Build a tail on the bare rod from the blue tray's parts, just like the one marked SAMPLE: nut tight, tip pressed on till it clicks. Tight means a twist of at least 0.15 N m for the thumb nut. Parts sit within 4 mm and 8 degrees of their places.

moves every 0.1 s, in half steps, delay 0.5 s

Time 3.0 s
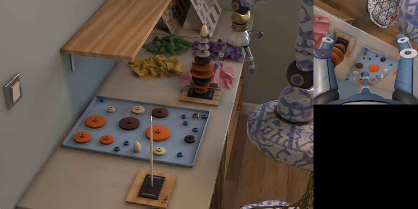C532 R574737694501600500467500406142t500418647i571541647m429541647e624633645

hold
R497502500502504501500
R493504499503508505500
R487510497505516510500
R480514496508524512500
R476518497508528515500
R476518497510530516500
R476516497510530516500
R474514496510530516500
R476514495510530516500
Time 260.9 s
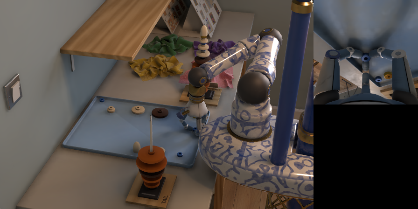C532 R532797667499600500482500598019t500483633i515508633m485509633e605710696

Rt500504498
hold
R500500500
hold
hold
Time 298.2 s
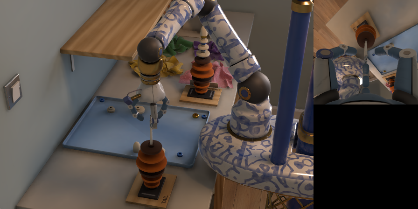C532 R490724580499600499481501598048t500468634i528516633m472516633e533651647

R517524581e538518560
R523534576e539520558
R526544573e541524557
R525550572501502498500e539528556
R524554569e539528553
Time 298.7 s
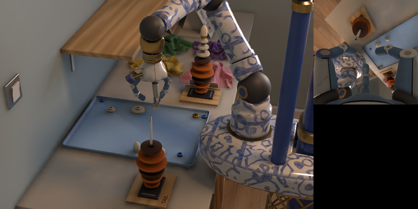C532 R491714592499600499481501598049t500467634i528516633m472516633e541649653

R526554568e542528550
R529552568e544530547
R529552568e548534545
R529552570e551534542
R529552573e554536539
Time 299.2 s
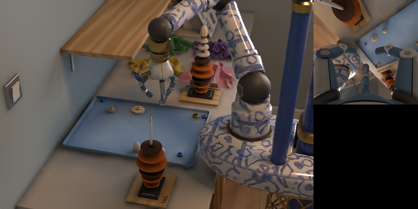C532 R497724611498600499482500598049t500467634i528516633m472516633e551656669

R529550570e556536536
R530550569e557536529
R529548568e557534526
R526546568e554534523
R523548568e552536519
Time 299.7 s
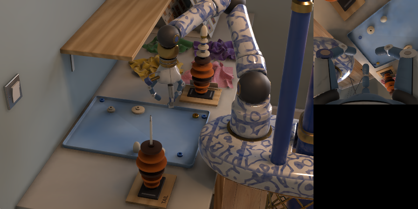C532 R504739630499600499482500598049t500467634i528516633m472516633e563664682

R523552568e552536516
R526554568e552536514
R527556569e552536511
R527556569e552538508
R527556569e549538505
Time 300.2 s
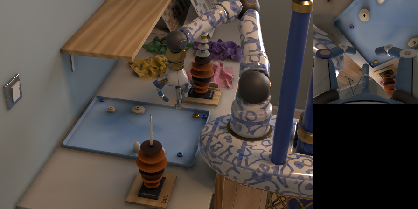C532 R512753650499600499482501598049t500467634i528516633m472516633e581676691

R528556565e546534503
R534556559e545532500
R542554550e552530495
R552554543e557528489
R558556537e559528485
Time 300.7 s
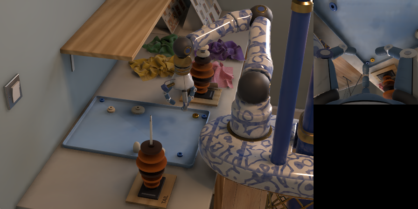C532 R519768668499600499482501598049t500467634i528516633m472516633e595687694

R555554532e554526484
R541546523e538522490
R524536513e520518496
R510522506
hold
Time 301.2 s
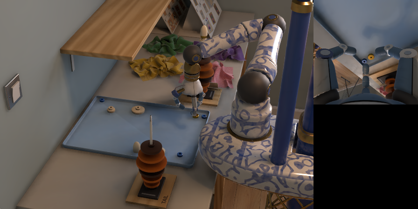C532 R529781680499600499482500598049t500467634i528516633m472516633e606694693

hold
hold
hold
R502502501
R503506505
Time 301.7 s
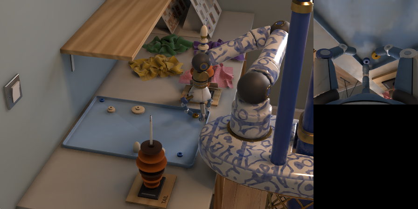C532 R537791684499600500482500598049t500467634i528516633m472516633e614700691

R505510507
R503510505
R503510503
R502508501
R502508501
R500506500
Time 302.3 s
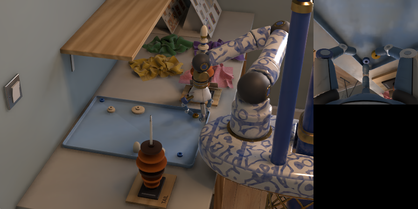C532 R537792685499600500482500598049t500467634i528516633m472516633e614700691

R500506500
R500504500
R500500500
hold
Rm499500501
